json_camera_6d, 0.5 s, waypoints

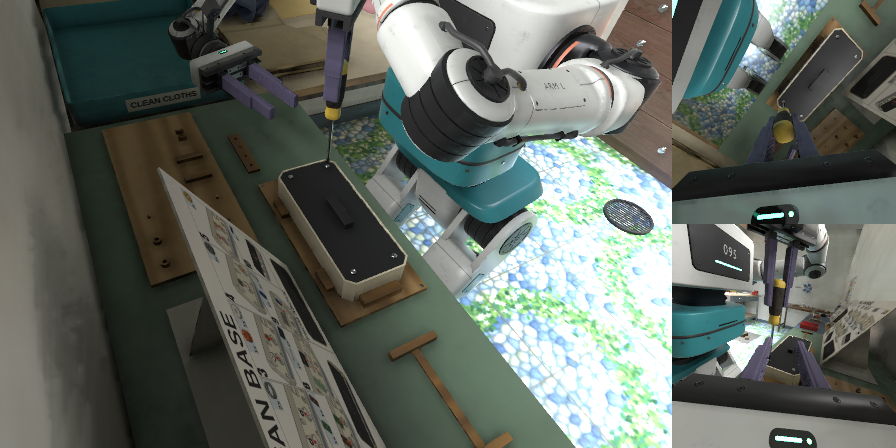R -98 -208 768, 73 59 -35, -67 51 -54, 44. L -2 -216 696, -11 66 74, -24 70 -67, 29. Base. Camera 583, 9 -67 -74
{"right": {"position": [-0.098, -0.208, 0.768], "rotation": [0.140, -0.626, -0.767, -0.666, 0.513, -0.541], "gripper": 0.044}, "left": {"position": [-0.002, -0.216, 0.696], "rotation": [0.964, 0.250, -0.087, -0.243, 0.704, -0.667], "gripper": 0.029}, "base": [0.000, 0.000, 0.000]}

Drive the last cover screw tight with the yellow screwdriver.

{"right": {"position": [-0.098, -0.208, 0.768], "rotation": [0.141, -0.626, -0.767, -0.667, 0.513, -0.541], "gripper": 0.044}, "left": {"position": [-0.002, -0.217, 0.696], "rotation": [0.991, 0.131, 0.023, -0.081, 0.734, -0.675], "gripper": 0.000}, "base": [0.000, 0.000, 0.000]}
